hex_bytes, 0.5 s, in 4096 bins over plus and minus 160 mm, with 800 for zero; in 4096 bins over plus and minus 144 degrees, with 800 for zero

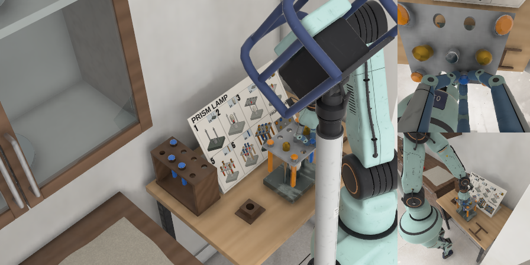R 255 1257 1226, 0 100 0, 95 0 30, 18, tips 0 -16 146, 14 9 146, -16 8 146. Base. Camera 2231, -6 70 72, 100 9 0

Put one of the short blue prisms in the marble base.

7FF800807800800800CB88006D086D9588B68A86B68CF8A1800800800
